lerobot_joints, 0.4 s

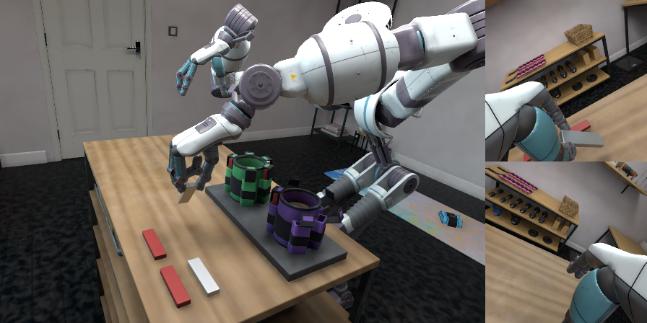R joints 118 21 -52 108 52 -115 64, 732 20 259, 0 0 -100, 100 0 0, 119, tips 21 -13 152, 30 130 154, 6 130 155. L joints -2 130 23 92 103 -34 41, 854 452 142, 2 -12 -99, -99 -17 0, 8, tips 21 -38 153, 24 -78 155, 9 -56 79. Torso joints 281. Camera 980 1054 463, -34 -86 -39, -94 33 10
{"right_j1.pos": 118.0, "right_j2.pos": 21.1, "right_j3.pos": -52.4, "right_j4.pos": 108.3, "right_j5.pos": 52.1, "right_j6.pos": -115.1, "right_j7.pos": 64.1, "right_grip.pos": 100, "right_thumb_x.pos": 21.3, "right_thumb_y.pos": -13.5, "right_thumb_z.pos": 151.9, "right_index_x.pos": 30.0, "right_index_y.pos": 129.6, "right_index_z.pos": 153.6, "right_middle_x.pos": 5.7, "right_middle_y.pos": 130.2, "right_middle_z.pos": 154.5, "left_j1.pos": -1.8, "left_j2.pos": 129.7, "left_j3.pos": 22.6, "left_j4.pos": 91.7, "left_j5.pos": 103.4, "left_j6.pos": -34.5, "left_j7.pos": 40.7, "left_grip.pos": 7, "left_thumb_x.pos": 21.4, "left_thumb_y.pos": -37.9, "left_thumb_z.pos": 153.0, "left_index_x.pos": 23.9, "left_index_y.pos": -77.8, "left_index_z.pos": 154.7, "left_middle_x.pos": 8.5, "left_middle_y.pos": -55.6, "left_middle_z.pos": 78.7, "t1.pos": 280.6}

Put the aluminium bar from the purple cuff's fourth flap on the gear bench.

{"right_j1.pos": 118.0, "right_j2.pos": 21.2, "right_j3.pos": -52.3, "right_j4.pos": 108.4, "right_j5.pos": 52.2, "right_j6.pos": -115.2, "right_j7.pos": 64.1, "right_grip.pos": 100, "right_thumb_x.pos": 21.3, "right_thumb_y.pos": -13.4, "right_thumb_z.pos": 152.0, "right_index_x.pos": 30.0, "right_index_y.pos": 129.5, "right_index_z.pos": 153.6, "right_middle_x.pos": 5.7, "right_middle_y.pos": 130.2, "right_middle_z.pos": 154.5, "left_j1.pos": -8.2, "left_j2.pos": 130.7, "left_j3.pos": 23.2, "left_j4.pos": 89.2, "left_j5.pos": 102.7, "left_j6.pos": -29.0, "left_j7.pos": 44.1, "left_grip.pos": 0, "left_thumb_x.pos": 24.9, "left_thumb_y.pos": -60.8, "left_thumb_z.pos": 145.9, "left_index_x.pos": 27.5, "left_index_y.pos": -54.9, "left_index_z.pos": 146.6, "left_middle_x.pos": 8.5, "left_middle_y.pos": -55.7, "left_middle_z.pos": 78.7, "t1.pos": 280.3}
